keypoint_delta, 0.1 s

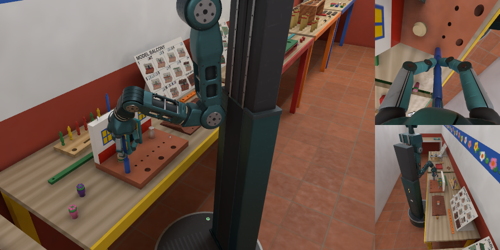R -219 653 874, 0 100 0, 78 0 -63, 7, tips 0 -11 152, 10 6 152, -11 6 152. Base. Camera 774, 0 53 85, 100 0 0

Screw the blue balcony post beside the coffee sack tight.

R499500499511499499493499503t500511495i488493493m513493492 B500500500
